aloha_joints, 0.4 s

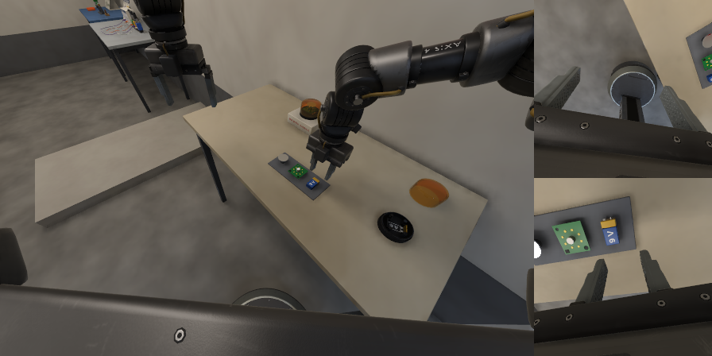R joints 116 16 -117 105 -65 20 -143, 508 -136 114, -1 0 -100, -66 -75 1, 46. L joints 132 19 -122 79 -84 41 140, 572 240 296, 0 0 -100, 0 -100 0, 110. Torso joints 706. Camera 127 6 536, 63 4 -78, 7 -100 0
[2.299, 0.335, -2.130, 1.374, -1.460, 0.717, 2.452, 1.00, 2.018, 0.287, -2.046, 1.826, -1.137, 0.341, -2.488, 0.41, 0.706]

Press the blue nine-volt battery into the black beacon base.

[2.300, 0.336, -2.129, 1.376, -1.461, 0.717, 2.453, 1.00, 1.902, 0.253, -2.071, 1.693, -1.122, 0.270, -2.515, 0.41, 0.706]
